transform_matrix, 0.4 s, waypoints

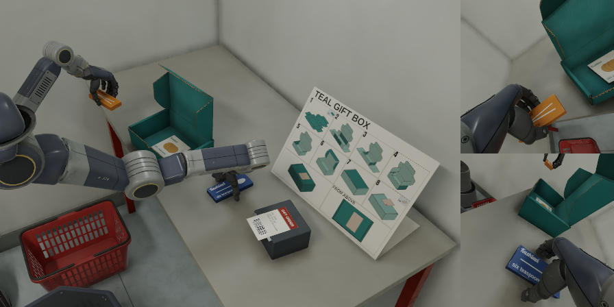R 603 -185 815, 0 0 -100, 10 100 0, 83, tips 15 -3 125, 21 95 126, 4 95 125, -13 97 122, -27 85 110. L 473 310 933, 0 0 -100, -99 -15 0, 39, tips 15 -17 125, 20 -72 125, 4 -72 125, -12 -71 122, -28 -68 109. Base. Camera 21 -927 1774, 47 59 -66, 78 -63 0
right matrix: -0.995 0.096 0.003 0.603 0.096 0.995 0.000 -0.185 -0.003 0.000 -1.000 0.815; gripper: 0.083; thumb: 0.015 -0.003 0.125; index: 0.021 0.095 0.126; middle: 0.004 0.095 0.125; ring: -0.013 0.097 0.122; little: -0.027 0.085 0.110
left matrix: 0.152 -0.988 -0.001 0.473 -0.988 -0.152 -0.001 0.310 0.001 0.001 -1.000 0.933; gripper: 0.039; thumb: 0.015 -0.017 0.125; index: 0.020 -0.072 0.125; middle: 0.004 -0.072 0.125; ring: -0.012 -0.071 0.122; little: -0.028 -0.068 0.109
base: 0.000 0.000 0.000

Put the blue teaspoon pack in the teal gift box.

right gripper: 0.071; thumb: 0.015 0.002 0.125; index: 0.021 0.088 0.126; middle: 0.004 0.086 0.125; ring: -0.013 0.089 0.122; little: -0.028 0.086 0.110
left matrix: 0.152 -0.988 -0.001 0.473 -0.988 -0.152 -0.001 0.310 0.001 0.001 -1.000 0.934; gripper: 0.024; thumb: 0.014 -0.042 0.119; index: 0.020 -0.058 0.122; middle: 0.004 -0.065 0.123; ring: -0.012 -0.067 0.121
